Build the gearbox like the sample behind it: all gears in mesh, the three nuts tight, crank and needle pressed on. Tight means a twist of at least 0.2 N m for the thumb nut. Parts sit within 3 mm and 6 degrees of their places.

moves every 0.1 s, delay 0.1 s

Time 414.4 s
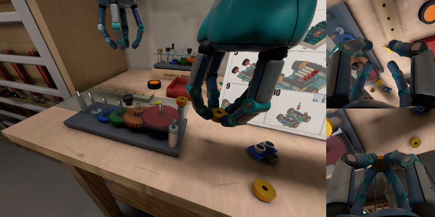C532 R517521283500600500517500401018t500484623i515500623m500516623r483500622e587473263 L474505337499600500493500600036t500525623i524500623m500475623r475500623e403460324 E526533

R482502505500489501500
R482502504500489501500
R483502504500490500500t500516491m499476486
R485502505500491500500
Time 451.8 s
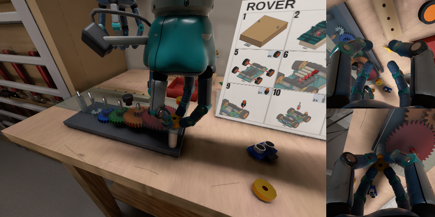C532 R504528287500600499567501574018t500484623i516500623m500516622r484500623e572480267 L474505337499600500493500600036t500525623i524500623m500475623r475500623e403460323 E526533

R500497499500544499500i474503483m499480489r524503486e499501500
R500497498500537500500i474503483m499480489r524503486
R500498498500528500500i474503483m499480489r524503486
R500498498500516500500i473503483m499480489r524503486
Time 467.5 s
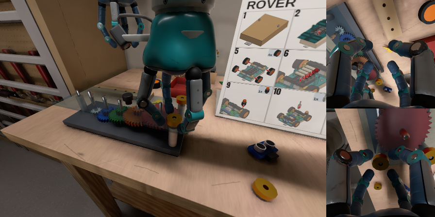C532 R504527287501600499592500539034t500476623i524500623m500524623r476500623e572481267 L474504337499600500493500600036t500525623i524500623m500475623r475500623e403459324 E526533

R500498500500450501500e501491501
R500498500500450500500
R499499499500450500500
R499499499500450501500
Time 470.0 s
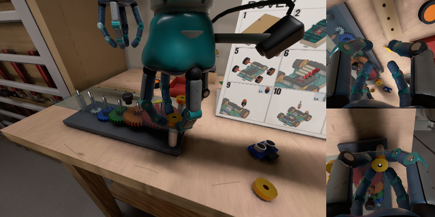C533 R504526286500600499406500465024t500481623i518500624m500519623r480500623e574472267 L475503337499600500493500600036t500525623i524500623m500475623r475500623e404458323 E526533

R499499499t500506497i491500496m500492496r509500496
Rt500517490i477500485m500478486r524500486
Rt500521488i472500480m500473482r529500482
Ri474500482m500475484r528500483
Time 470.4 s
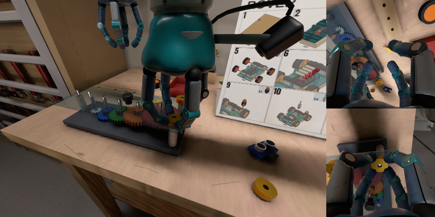C533 R504526286501600499406500465019t500483623i515500623m500516622r482500623e574472267 L475503337499600500493500600036t500525623i524500623m500475623r475500623e404458323 E526533

Rr527500484
Ri474500482m500475483r527500483
Rt500520489i473500482m500474483
Rt500520488i472500481m500473482r528500482
R500498500500502500500t500521488i472500480
R500498500500506500500t500521487i471500479m500472481r529500481
R500498500500511500500t500522487r530500480
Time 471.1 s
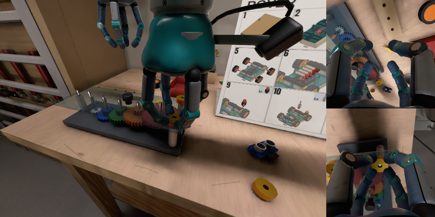C533 R504528286500600499406500467018t500484622i515500623m500516622r483500622e573474266 L474505336499600500493500600036t500525623i524500623m500475623r475500623e404460323 E526533

R500498500500515500500i470500478m500471480
R500498500500518500500t500522486i469499477m500470479r531499479
R500498500500518500500t500524484i467499473m500467475r534499475
R500498500500518500500t500525483i466499472m500466474r535499474
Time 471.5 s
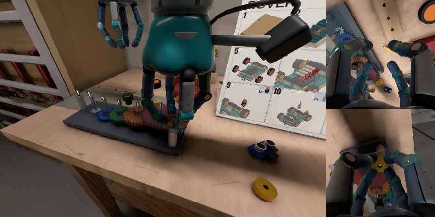C533 R504526286500600499401500487018t500484622i515500623m500516622r483500622e574473267 L475503336499600500493500600036t500525623i524500623m500475623r475500623e404458323 E526533

R500498499500518500500
R500497500501518500500
R500497500500518499500
R500497500500516499500
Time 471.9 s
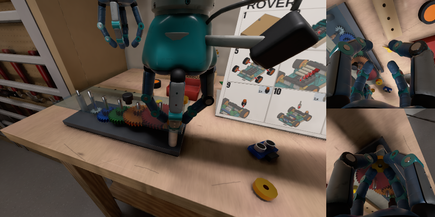C533 R504526286500600499401500514018t500484622i515500623m500516622r483500622e574473267 L475503337499600500493500600036t500525623i524500623m500475623r475500623e404458323 E526533

R500498500500513500500
R500498500501509500500
hold
hold
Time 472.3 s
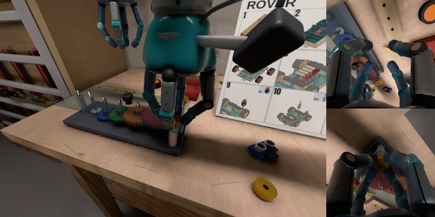C533 R504526287500600499406500533018t500484622i515500623m500516622r483500622e574474267 L475503336499600500493500600036t500525623i524500623m500475623r475500623e404458323 E526533

R501498500500504500500
R501497500500510500500
R501497500500515500500
R501497500500518500500
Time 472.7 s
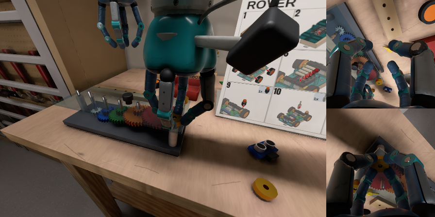C533 R504526287500600499409500541018t500484622i515500623m500516622r483500622e574474267 L475503337499600500493500600036t500525623i524500623m500475623r475500623e404458323 E526533

R501497500500520500500
R501498500500520499500
R501497500500520499500
R501497500500521500500
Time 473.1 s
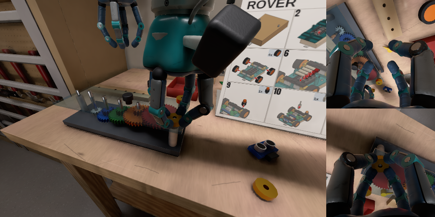C533 R504526287500600499424501565018t500484622i515500623m500516622r483500622e574475267 L475503336499600500493500600036t500525623i524500623m500475623r475500623e404458323 E526533

R501498500500521500500e501498500
R501497500500520499500
R501497499500516499500
R501498499500512500500
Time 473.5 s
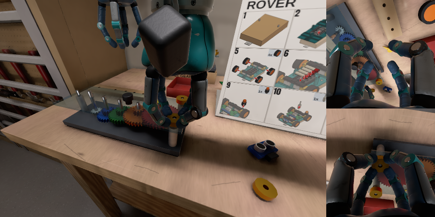C532 R503528287500600499447501585018t500484622i515500623m500516622r483500622e573476267 L474504337499600500493500600036t500525623i524500623m500475623r475500623e403459324 E526533

R501498499500507500500
hold
hold
R501497499500504500500
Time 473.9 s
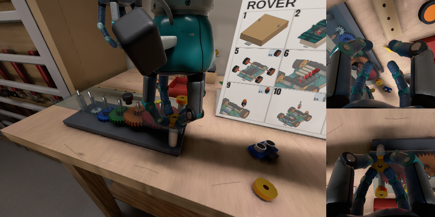C532 R503528287500600499458501591018t500484622i515500623m500516622r483500622e573477267 L474504337499600500493500600036t500525623i524500623m500475623r475500623e403459324 E526533

R501497500500510499500
R501497500500515499500
R501497499500518500500t500525484i465499472r534499475
R501497499500520500500
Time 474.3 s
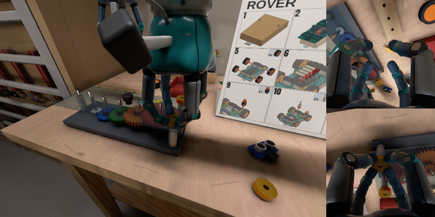C532 R503528287501600499470501595018t500484622i515500623m500515622r483500622e572477267 L474504337499600500493500600036t500525623i524500623m500475623r475500623e403459324 E526533

R501498499500521499500
R501498499500521499500
R501498499500520500500
R501498498500520500500
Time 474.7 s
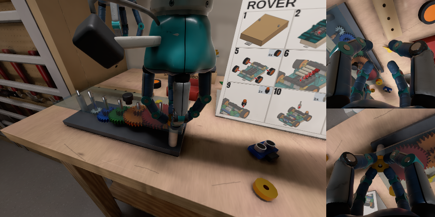C532 R503528287500600499500501600018t500484622i515500623m500516622r483500622e572478267 L474504337500600500493500600036t500525623i524500623m500475623r475500623e403459324 E526533

R501497498500520499500
R501497498500517499500
R501498498500512500500
R501497498500507500500i465499472m499466474r534499475
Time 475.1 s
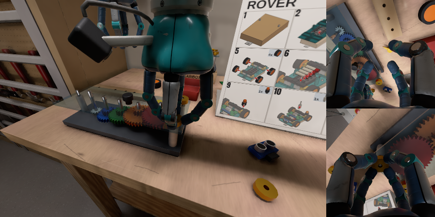C533 R504526287500600499528501596018t500484622i515500623m500516622r483500622e573477266 L475503336499600500493500600036t500525623i524500623m500475623r475500623e404458323 E526533

Ri465499472m499466474r534499475
Ri465499472m499466474r534499475
Ri465499472m499466474r534499475
Ri465499472m499466474r534499475
R501498498500504499500i465499472m499466474r534499475
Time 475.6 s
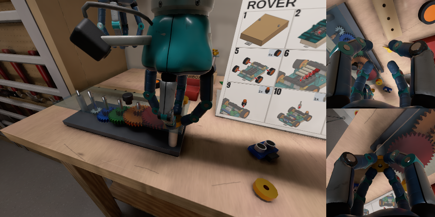C532 R503528287500600499534501594018t500484622i515500623m500516622r483500622e573479267 L474505337499600500493500600036t500525623i524500623m500475623r475500623e403459323 E526533

R501498498500510499500i465499472m499466474r534499475
R501497498500515500500i465499472m499466474r534499475
R501497498500518500500i465499472m499466474r534499475
R501497499499520500500i465499471r534499474
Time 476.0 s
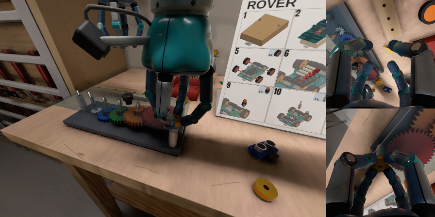C532 R504528287500600500546500589018t500484622i515500623m500516622r483500622e573479267 L474505337500600500493500600036t500525623i524500623m500475623r475500623e403459323 E526533

R500497499499520499500i465499471m499466474r534499475
R500497499500520499500i465499472m499466474r534499475
R500497499500520500500i465499471r534499474
R500497499500517500500i465499471r534499474
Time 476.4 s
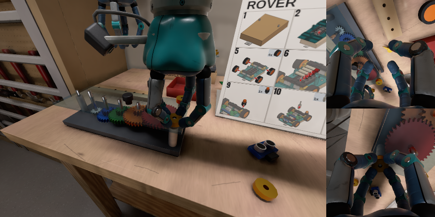C532 R503528288500600499569501572018t500484622i515500623m500516622r483500622e572480267 L474504337499600500493500600036t500525623i524500623m500475623r475500623e403459324 E526533

R500497499500512499500i465499471r534499474
R500497498500507499500i465499471r534499474
Ri465499471r534499474
Ri465499471m499466473r534499474
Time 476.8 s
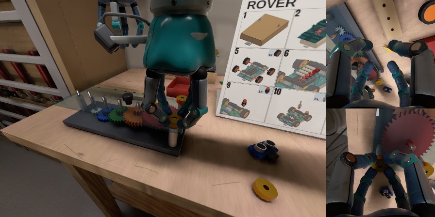C532 R504527288501600499581500559018t500484622i515500623m500516622r483500622e572481267 L474505337499600500493500600036t500525623i524500623m500475623r475500623e403459323 E526533

Ri465499471r534498474
R500497498500502500500i465499471r534498474
R501497498500505500500i465499471r534498474
R501497498500508500500i465498471r534498474
R501497498500513500500i465498471r534498474
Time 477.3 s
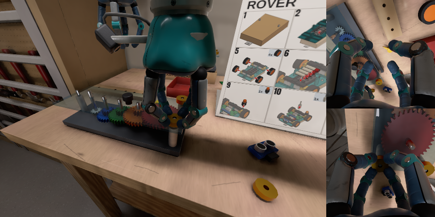C532 R504527287500600499583500556018t500484622i515500623m500516622r483500622e572481267 L474505337499600500493500600036t500525623i524500623m500475623r475500623e403459323 E526533

R501497498500516500500i465498471r534498474e501498500
R500497498500514500500i465498471r534498474
R500498498500511499500i465498471m499466474r535498474
Ri466498471m499466474r535498474
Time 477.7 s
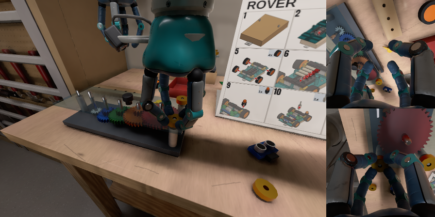C532 R504528288500600499592500540018t500484622i515500623m500516622r483500622e572481266 L474505337500600500493500600036t500525623i524500623m500475623r475500623e403459323 E526533

R500498497500503500500i466498471m499467474r535498473
Ri466498472m499468474r536498473
Ri467498473m499468475r536498473
Ri467498473m499468475r536498473
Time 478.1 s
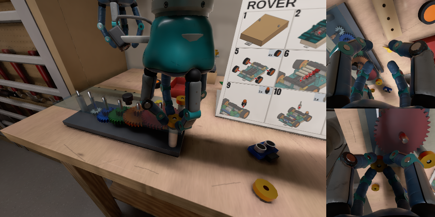C532 R504528288500600499594500535018t500483623i514500622m500515622r482500623e572481266 L474505337499600500493500600036t500525623i524500623m500475623r475500623e403459323 E526533

R500498496500504500500i467498473m499468475r536498473
R500497496500508500500i467498473m499468475r536498473
R499497496499512500500i467498473m498468475r536498473
R499497496499515500500i467498474m498469476r536498473
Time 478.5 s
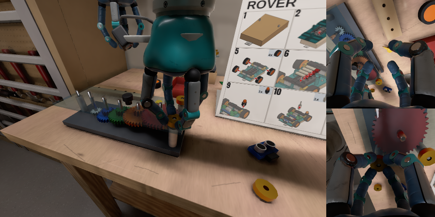C532 R504528288500600499596500527018t500482623i514500622m500514622r482500623e572481266 L474505337499600500493500600036t500525623i524500623m500475623r475500623e403459323 E526533

R498498495500514500500t500527482i468497474m498470476r536497472
R498498496500510500500i468497474m498469476r536497472
R498498497500506500500i468497474m498469476r536497472
Ri467497474m498469476r535497473
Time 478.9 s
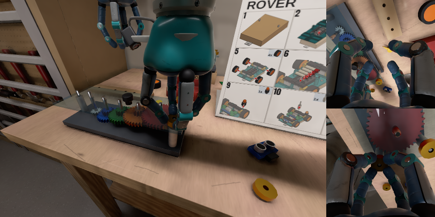C532 R504528287500600499599500510018t500483623i514500622m500514622r483500622e572482266 L474505337499600500493500600036t500525623i524500623m500475623r475500623e403459323 E526533

Ri467497474m498469476r535497473
Ri467497474m498469476r535497473
R499498497t500521488i473498482m498475484r528498482
Rt500507496i490499495m499490495r511499495
Rt500499500i501500500m500501500r499500500
Rt500498500i501500500m500502500r498500500
Rt500497500i502500500m500502500r497500500
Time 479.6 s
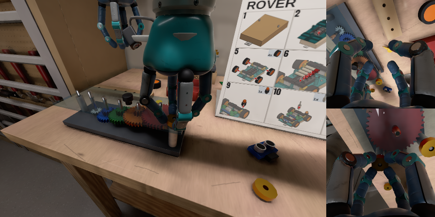C532 R504527287500600499600500509022t500481623i517500623m500517623r482500623e572482266 L474505337499600500493500600036t500525623i524500623m500475623r475500623e403459323 E526533

Rt500496500i502500500m500503500r496500500
Rt500496500i506500499m500506500r496500500
Rt500497500i507500499r496500500
Ri505500500
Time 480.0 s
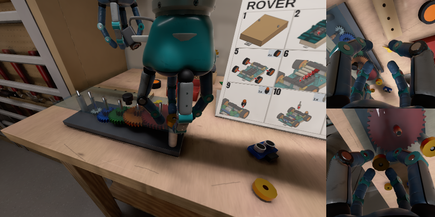C532 R504528287500600499600500509030t500477623i521500622m500521622r478500623e572483266 L474505337499600500493500600036t500525623i524500623m500475623r475500623e403459324 E526533

Ri502500501
hold
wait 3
R499498499500498500500
R499498499500489500500
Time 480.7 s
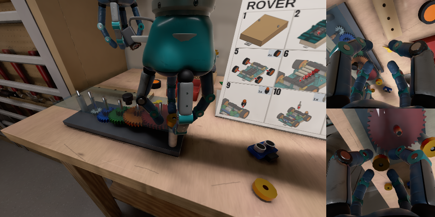C532 R504528287500600499600500510034t500476623i524500623m500524623r476500623e572483266 L474505337499600500493500600036t500525623i524500623m500475623r475500623e403459324 E526533

R500498499500478500500
R500498499500466500500
R499498499500458500500
R499498499500455500500
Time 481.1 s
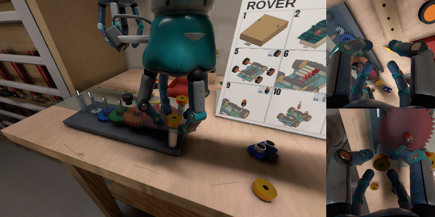C532 R504527287500600499588500547034t500476623i524500623m500524623r476500623e572481266 L474505337499600500493500600036t500525623i524500623m500475623r475500623e403459324 E526533

R500498499500453501500
R501498499500453501500
R500498500500453500500
R499499500500453500500e500492501
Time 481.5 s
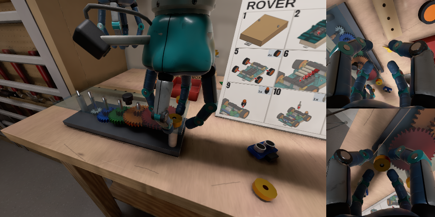C532 R504527287500600499537501593034t500476623i524500623m500524623r476500623e573480267 L474505337499600500493500600036t500525623i524500623m500475623r475500623e403459324 E526533

R499499499500455501500
R500498499500462500500
R500498499500471500500
R500498500500485500500
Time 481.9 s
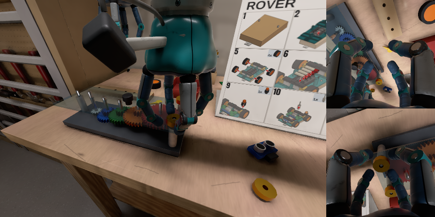C533 R505529287501600499476501597034t500476623i524500623m500524623r476500623e575479267 L476506337499600500492500600036t500525623i524500623m500475623r475500623e405461323 E526533

R500498500500495500500
hold
hold
Rt500504500i496500500m500497500r503500500
Rt500505500i495500500m500496500r504500500
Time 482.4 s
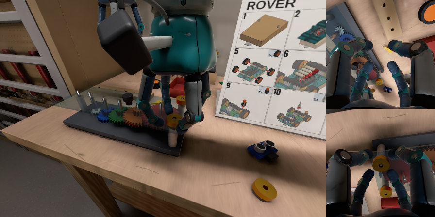C532 R504528287501600499468501595034t500476623i524500623m500524623r476500623e573477267 L474505337499600500493500600036t500525623i524500623m500475623r475500623e403460324 E526533

Ri495500500
R500499499t500505500i495500500m500496500r504500500
Rt500505500i495500500m500496500r504500500
Rt500505500i495500500m500501500r504500500
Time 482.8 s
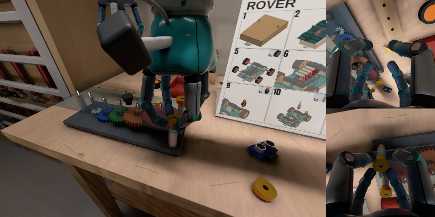C532 R504528287500600499468501595024t500482623i519500623m500520623r480500623e573477267 L474505337499600500493500600036t500525623i524500623m500475623r475500623e403460324 E526533

Rt500501500i499500500m500499500r501500500
Rt500512493i482500490m500482491r516500491
Rt500522485i468500477m500467478r531500479
Rt500529478i460500465m500460467r538500468
Ri462500467
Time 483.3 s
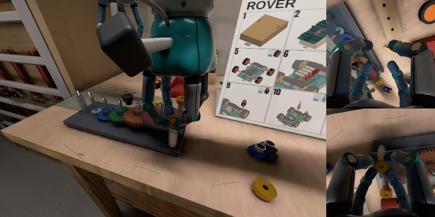C532 R503528287500600499468501595019t500486622i515500622m500519622r483500622e573477267 L474505337499600500493500600036t500525623i524500623m500475623r475500623e403460324 E526533

Rt500526481i464500469m500460467
hold
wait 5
R501497502500504500500i465501469m499460466r538501468
R501497502500507500500t500525482i465501470m499460466r538501468
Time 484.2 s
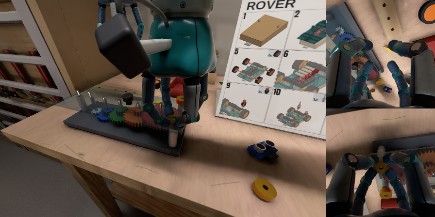C532 R503528287500600499468501595018t500487621i514500622m500519622r483500622e573477267 L474505337499600500493500600036t500525623i524500623m500475623r475500623e403460324 E526533

R501498502500510500500i465501470m499460466r538501468
R501498502500513500500i465501470m499461468r538501468
R501498502500515500500i465502470m499461468r538502468
R501498502500514499500t500524482i464502469m499460467r538502468
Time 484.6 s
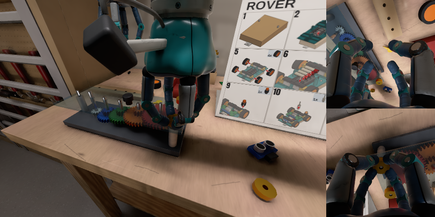C532 R503528287500600499483501599018t500487621i514500622m500519622r483500622e573478267 L474505337499600500493500600036t500525623i524500623m500475623r475500623e403460324 E526533

R501498501500512499500i463502468m499460466r537502469
R501498501501509500500i463502468m499461467r537502469
R501498500501506500500i463502468m499462467r537502469
Ri464502468m499462467r537502469
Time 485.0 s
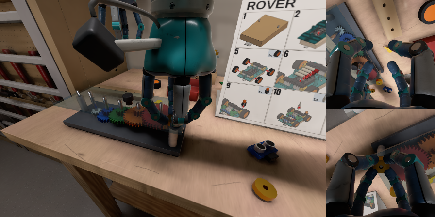C532 R503528287500600499497501600017t500487622i515500622m500517622r484500622e573478267 L474505337499600500493500600036t500525623i524500623m500475623r475500623e403460324 E526533

Ri463502468m499462467r536502469
Ri463502468m499462467r536502469
Rt500520487i470502478m499469478r530502479
Rt500507496i488501494m500488494r512501494
Rt500499500i501500500m500501500r499500500
Rt500498500i501500500m500502500r498500500
Rt500498500i502500500m500503500r497500500
Rt500497500i502500500m500503500r496500500
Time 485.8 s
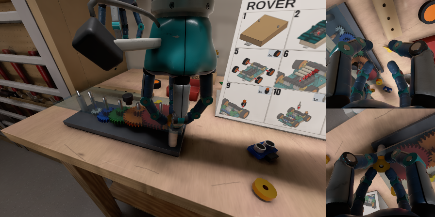C532 R504528287500600499499501600022t500484622i518500623m500519622r482500622e573478267 L474505337499600500493500600036t500525623i524500623m500475623r475500623e403459324 E526533

Rt500492500i508500499m500507500r493500500
Rt500492501i508500500m500504501r495500501
Ri506500500m500503501r496500501
hold
